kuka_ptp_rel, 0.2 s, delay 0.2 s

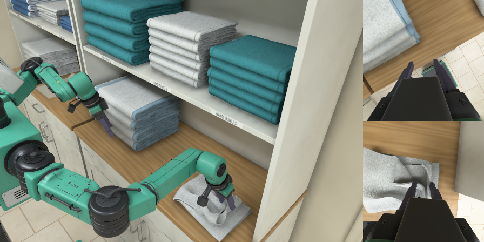R joints 85 80 -87 85 84 -67 7, 520 -509 60, 37 -5 -93, -1 -100 5, 34. L joints 107 36 -87 131 91 -85 71, 402 2 161, 30 -11 -95, -42 -91 -2, 54. Torso joints 683. Camera -37 -865 810, 58 60 -55, 72 -69 0

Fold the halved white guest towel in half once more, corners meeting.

R: PTP_REL {A1 0.07, A2 -0.87, A3 0.35, A4 -2.93, A5 0.61, A6 -0.63, A7 -2.30}
R: GRIP(52.3)
